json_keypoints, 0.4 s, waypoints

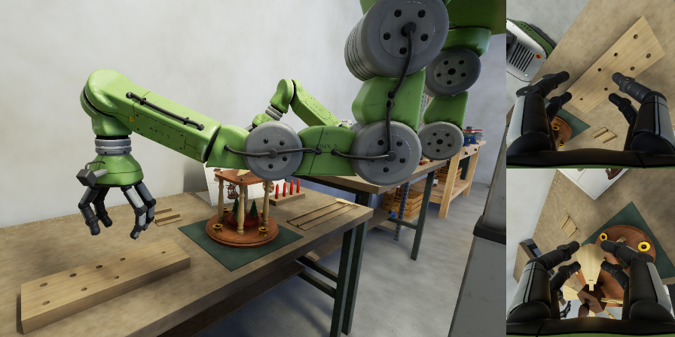R 580 40 1015, 38 37 -85, -55 -65 -53, 30, tips 18 -23 146, 18 22 146, -18 24 146, -18 -24 146. L 431 505 921, 0 -1 -100, 74 67 -1, 63, tips 19 39 146, 18 -39 147, -18 -39 147, -18 38 146. Base. Camera -90 635 1160, 71 -67 -22, -68 -74 5
{"right": {"points": [535.0, -5.1, 1116.8, 593.7, 55.9, 1028.1, 566.5, 23.5, 1001.8], "thumb": [18.4, -23.4, 145.9], "index": [18.4, 22.4, 146.0], "middle": [-18.4, 23.7, 146.2], "ring": [-18.4, -24.4, 145.8]}, "left": {"points": [431.0, 505.2, 1040.5, 461.2, 532.4, 920.3, 400.3, 476.7, 920.7], "thumb": [18.7, 39.1, 146.2], "index": [18.4, -39.4, 146.9], "middle": [-18.4, -38.8, 146.9], "ring": [-18.4, 38.4, 146.1]}, "base": [0.0, 0.0, 0.000]}

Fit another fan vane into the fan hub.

{"right": {"points": [492.0, -7.6, 1117.6, 562.2, 25.8, 1024.5, 536.4, 11.3, 1006.3], "thumb": [18.3, -19.3, 144.8], "index": [18.4, 15.3, 144.0], "middle": [-18.4, 14.1, 143.7], "ring": [-18.4, -13.6, 142.4]}, "left": {"points": [431.1, 505.2, 1040.4, 461.3, 532.4, 920.2, 400.5, 476.8, 920.6], "thumb": [18.7, 39.5, 146.2], "index": [18.4, -39.3, 147.0], "middle": [-18.4, -38.7, 147.0], "ring": [-18.4, 38.7, 146.2]}}
